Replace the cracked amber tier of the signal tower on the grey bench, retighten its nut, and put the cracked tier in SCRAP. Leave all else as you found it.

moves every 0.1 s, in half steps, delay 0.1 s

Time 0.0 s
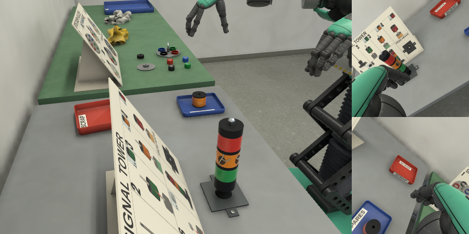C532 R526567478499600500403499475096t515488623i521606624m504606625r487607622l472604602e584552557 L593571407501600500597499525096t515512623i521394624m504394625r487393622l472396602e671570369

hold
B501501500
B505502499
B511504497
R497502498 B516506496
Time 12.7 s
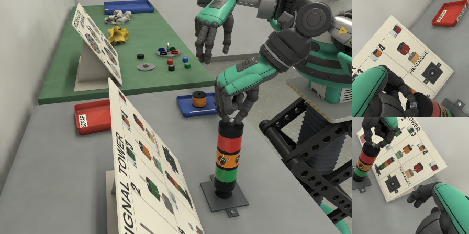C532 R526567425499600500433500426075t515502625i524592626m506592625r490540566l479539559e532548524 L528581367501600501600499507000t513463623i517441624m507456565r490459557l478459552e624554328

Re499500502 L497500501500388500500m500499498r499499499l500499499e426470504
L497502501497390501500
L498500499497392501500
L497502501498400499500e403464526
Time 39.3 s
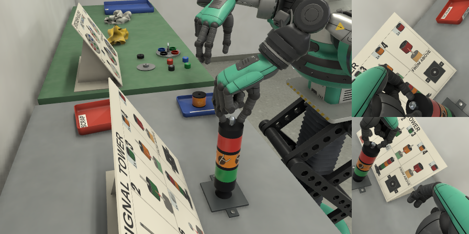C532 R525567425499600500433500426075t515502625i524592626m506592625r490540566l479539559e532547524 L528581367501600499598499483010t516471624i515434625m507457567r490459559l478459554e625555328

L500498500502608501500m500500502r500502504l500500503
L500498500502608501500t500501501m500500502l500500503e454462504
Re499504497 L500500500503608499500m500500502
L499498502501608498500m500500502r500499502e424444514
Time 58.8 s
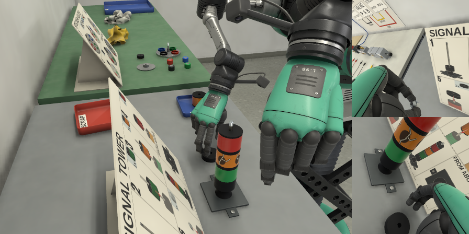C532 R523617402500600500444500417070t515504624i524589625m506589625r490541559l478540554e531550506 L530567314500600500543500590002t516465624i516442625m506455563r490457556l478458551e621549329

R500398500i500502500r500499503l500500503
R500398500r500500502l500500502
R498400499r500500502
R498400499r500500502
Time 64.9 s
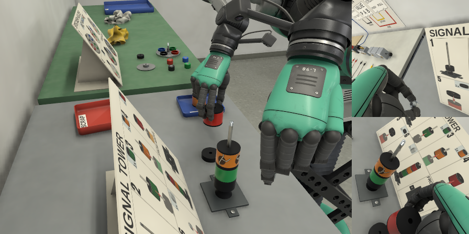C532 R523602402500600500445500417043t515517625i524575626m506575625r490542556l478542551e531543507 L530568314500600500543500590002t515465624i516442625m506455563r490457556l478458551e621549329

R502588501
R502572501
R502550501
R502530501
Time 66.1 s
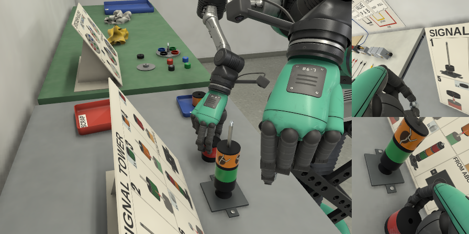C532 R523622402500600500445500417043t515516625i524575626m506575625r490543556l478542551e530552505 L530568314500600500543500590002t514465624i516442625m506455563r490457556l478458551e621549329

R499484502t500499500i500502500m500502500
R500466500t500498500i500502500m500503500
R500440500t500495500i500506500m500506500r500500501l500499501
R500420500t500490500i500511500m500511500r500498503l500500503 Lt503488496
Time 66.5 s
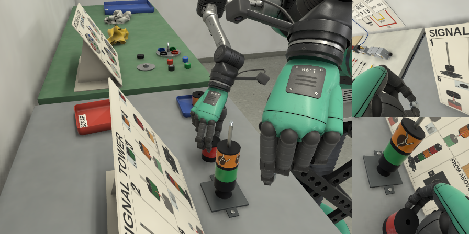C532 R523617402500600500445500417049t515514625i524577626m506578625r490542556l478542551e531548506 L530568314500600500543500590002t514465624i516442625m506455563r490457556l478458551e621549329

R500406500t500488500i500513500m500513500r500499506l500499503
R500400500l501497504
R500396500r500500503l501498505
R501396498r500500502l500500503
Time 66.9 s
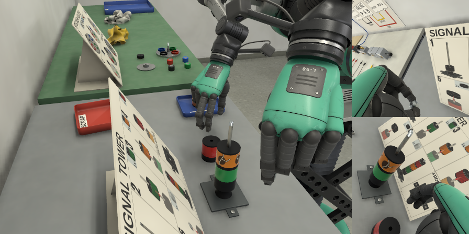C532 R523599402500600500445500417072t515503625i524590626m506590625r491540561l478540555e532541507 L530568314500600500543500590002t515464624i516441625m506455563r490457556l478458551e621549329

R501400487r500500502l500501503
R503406473500496500500l500500502
R506420448500492500500t500501500r500500502
R507440426500490500500r500500502
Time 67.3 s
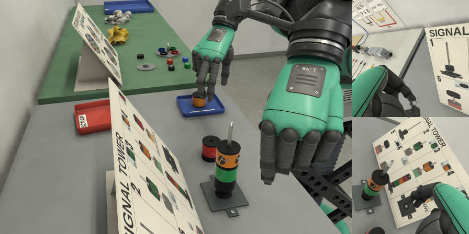C532 R524575398500600500446500416075t515501625i524591626m506592625r491540564l478539559e535532502 L530567314500600500543500590002t515464624i516441625m506455563r490457556l478458551e621549329

R510466410500488500500
R511488402500488500500
R512500405498488499500
R510508415497488501500
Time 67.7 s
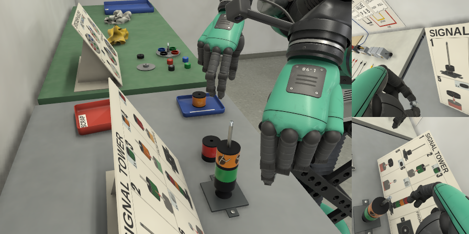C532 R526569381500600501453501412075t515502625i524591626m506592625r491540566l478539559e539532486 L530568314500600500543500590002t515464624i516441625m506455563r490457556l478458551e621549329

R506518443
R503524473
R499516493
R500506500499498502500
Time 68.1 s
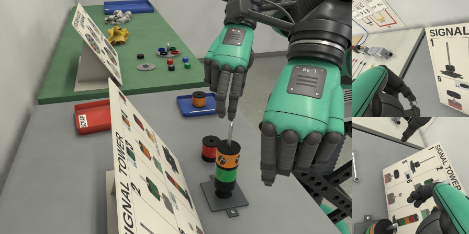C532 R527572367500600501458501409075t515502625i524591626m506592625r491540566l478539559e544536473 L530568314500600500543500590002t515464624i516441625m506455563r490457556l478458551e621549329

hold
R500500500
R500502500t500502500i500498500m500497500
R500512500t500504500i500496500m500495500
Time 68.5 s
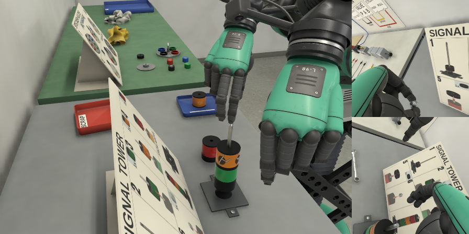C532 R527573367500600500459500409075t515502625i524591626m506592625r491540566l478539559e544536474 L530568314500600500543500590002t515464624i516441625m506455563r490457556l478458551e621549329

R500524500m500495500
R500544500t500504500i500496500m500495500
R500558500t500504500i500496500m500496500
R502566501i500496500
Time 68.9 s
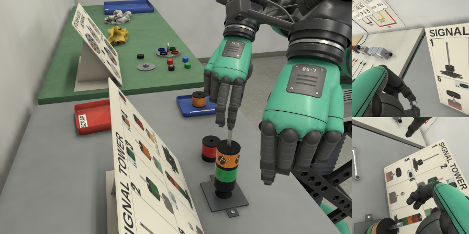C532 R527578367500600500459500409066t515506625i524587626m506587625r491540566l478539559e543538474 L530568314500600500543500590002t515464624i516441625m506455563r490457556l478458551e621549329

R501568503t500503500
R501564503t500503500m500498500
R500554500t500501500m500499500e494534499
R500540500t500503500i500498500m500498500e495532502
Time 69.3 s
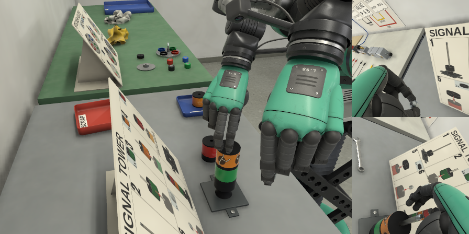C532 R527593367500600500459500409059t515509625i524584626m506584625r491540566l478539559e541544475 L530568314500600500543500590002t515464624i516441625m506455563r490457556l478458551e621549329

R502530501t499500500i499500500m500501500
R500516500 Li501509497
R500504500t500499500i500501500m500501500
hold
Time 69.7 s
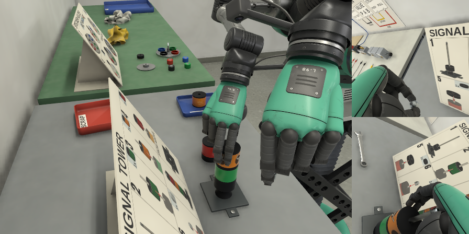C532 R527600367500600500459500409057t515511625i523583626m506583625r491540566l478539559e540549475 L530568314500600500543500590002t515464624i516441625m506455563r490457556l478458551e621549329

Lt501490497i502511497
hold
hold
Rt500505500i500495500m500495500
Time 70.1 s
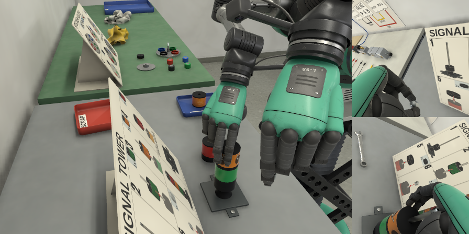C532 R527600367500600500459500409058t515510625i524583626m506584625r491540566l478539559e540549475 L530568314500600500543500590001t515464624i516441626m506455563r490457556l478458551e621549329

hold
Rm500495500
Rt500504500i500495500m500495500
Rt500504500i500495500m500495500
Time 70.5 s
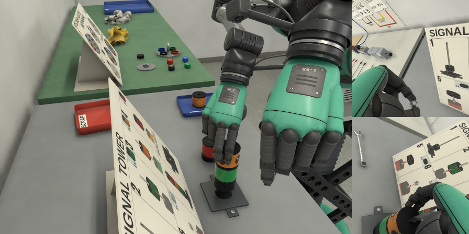C532 R527600367500600500459500409049t515514625i524579626m506579625r491540566l478539559e540549475 L530568314500600500543500590002t515464624i517441626m506455563r490457556l478458551e621549329

Rt500504500i500494500m500495500
Rt500501500i500499500m500499500
Rt500507499i499497499m500498499r500500499l501500499
Rt501512498i499495499m500495498r500500497l501500497
Rt501515497i499493498m500494498
R500490500r500500497
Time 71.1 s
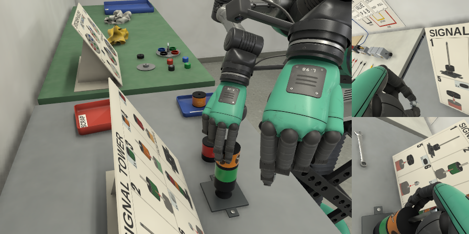C532 R527600367500600500459500409043t515517625i524575625m506576625r491540564l479539558e540549475 L530568314500600500543500590002t515464624i517441626m506455563r490457556l478458551e621549329

R500474500t501515498i499491499m500492499r499500497l500500498
R500450500m500492498l501500498
R500422500r500500497l501501498
R500402500r500501497l500501498
